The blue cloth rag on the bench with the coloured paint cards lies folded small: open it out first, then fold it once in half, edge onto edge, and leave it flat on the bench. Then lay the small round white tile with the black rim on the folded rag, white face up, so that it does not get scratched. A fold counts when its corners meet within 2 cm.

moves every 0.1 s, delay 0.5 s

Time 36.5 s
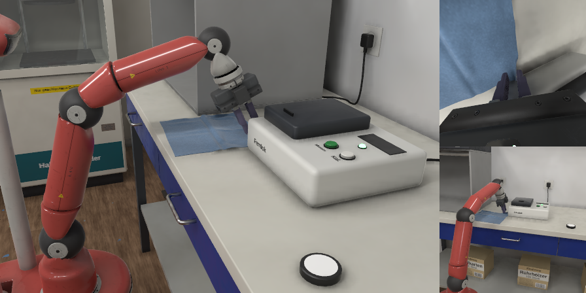C523 R522591497542591500586461532018e419575491

R496473502500500500504
R476473505501500504500
R459481511502501509503
R449487515503501513500
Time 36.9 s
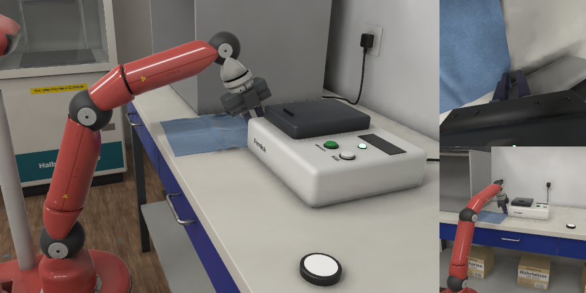C523 R527594499542591500586461533018e425577492

R444489516503501514503
R443493516502501513500
R442496517501501512500
R443502517500501511500
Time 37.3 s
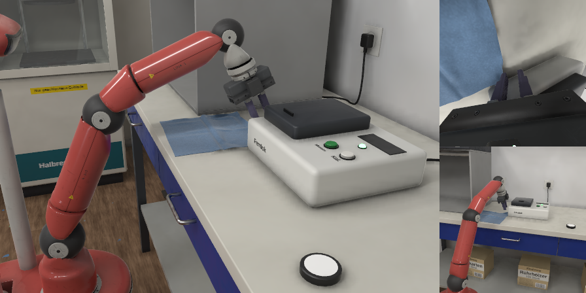C523 R527586501540592500587462532022e430579493

R444506516499500510500
R445509515499500509500
R449508514499500508500
R460506511500500506500
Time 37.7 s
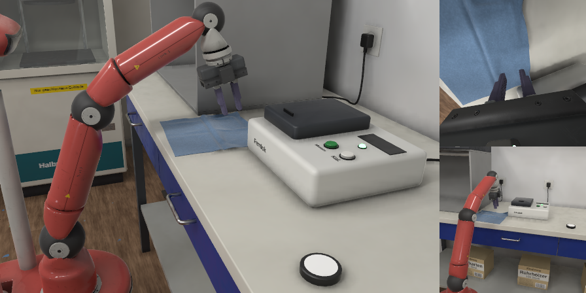C523 R506582508523597503593477530028e423576493

R473504508500500504500
R486502503500500503500
hold
hold
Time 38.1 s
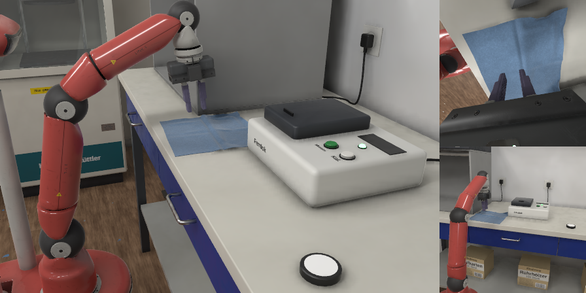C523 R483584515510600502595490530028e407572492

hold
hold
R498507499
R496514500500500501500
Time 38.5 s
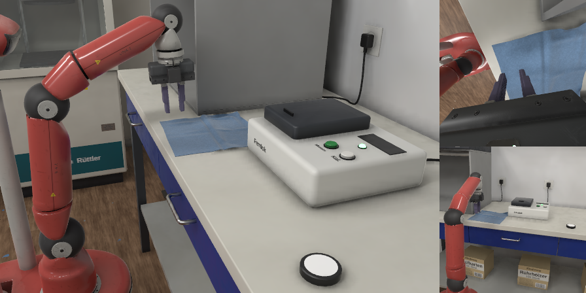C523 R470586519504600501596496529028e399572490

R493520500499501502500
R493521500499501502500
R494518500
R497512499500500501500
